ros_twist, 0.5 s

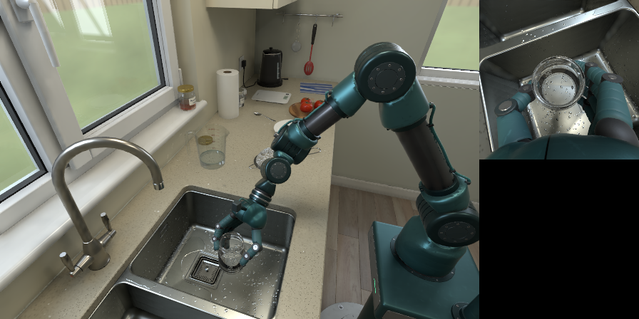R 561 246 914, 28 68 -68, 93 -38 0, 66, tips 0 -44 144, 35 27 147, 12 40 147, -12 41 147, -35 36 147. Camera 402 654 1519, 26 -78 -57, -95 -32 0

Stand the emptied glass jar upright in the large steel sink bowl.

twist: {linear: {x: -0.021, y: 0.073, z: -0.193}, angular: {x: 0.00, y: 0.00, z: 0.03}}
gripper: {position: 0.051}
thumb: {thumb_x: 0.000, thumb_y: 0.000, thumb_z: 0.000}
index: {index_x: 0.000, index_y: 0.000, index_z: 0.000}
middle: {middle_x: 0.000, middle_y: 0.000, middle_z: 0.000}
ring: {ring_x: 0.000, ring_y: 0.000, ring_z: 0.000}
little: {little_x: 0.000, little_y: 0.000, little_z: 0.000}
